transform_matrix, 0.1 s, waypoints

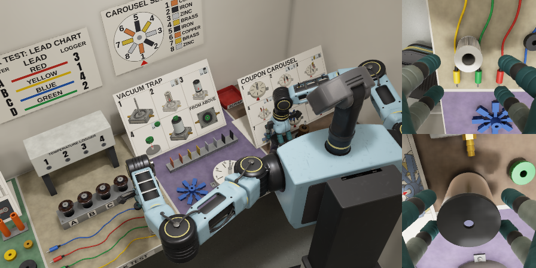R 440 -8 70, 0 0 -100, -99 -16 0, 62, tips 18 -39 130, 19 39 131, -19 39 131, -19 -39 131. L 223 539 123, 0 0 -100, 96 27 0, 55, tips 19 36 131, 19 -35 131, -19 -35 131, -19 36 131. Base. Camera -628 509 1315, 69 -13 -71, -24 -97 -5
right matrix: 0.165 -0.986 -0.001 0.440 -0.986 -0.165 -0.003 -0.008 0.002 0.002 -1.000 0.070; gripper: 0.062; thumb: 0.018 -0.039 0.130; index: 0.019 0.039 0.131; middle: -0.019 0.039 0.131; ring: -0.019 -0.039 0.131
left matrix: -0.265 0.964 -0.002 0.223 0.964 0.265 0.003 0.539 0.003 -0.001 -1.000 0.123; gripper: 0.055; thumb: 0.019 0.036 0.131; index: 0.019 -0.035 0.131; middle: -0.019 -0.035 0.131; ring: -0.019 0.036 0.131
base: 0.000 0.000 0.000

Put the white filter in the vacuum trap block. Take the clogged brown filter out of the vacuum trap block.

right matrix: 0.173 -0.985 -0.007 0.440 -0.985 -0.173 0.000 -0.008 -0.001 0.007 -1.000 0.119; gripper: 0.063
left matrix: -0.256 0.967 0.001 0.223 0.967 0.256 0.003 0.538 0.003 0.001 -1.000 0.123; index: 0.019 -0.036 0.131; middle: -0.019 -0.036 0.131
base: 0.000 0.000 -0.001
